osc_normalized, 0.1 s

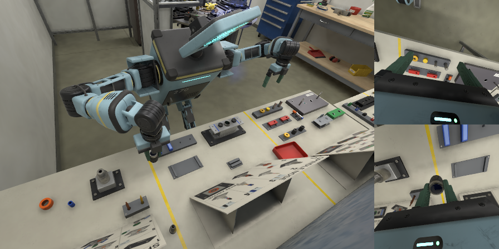R 479 -352 153, 0 -1 -100, 0 100 -1, 32. L 300 454 162, 0 -1 -100, -1 100 -1, 110. Base. Camera 844 -456 734, -57 37 -73, 46 88 8

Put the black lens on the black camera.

[-0.024, 0.144, 0.008, 0.004, -0.003, 0.090, 1.00, 0.000, 0.000, 0.000, 0.000, 0.000, 0.000, -1.00, 0.000, 0.000, 0.000]
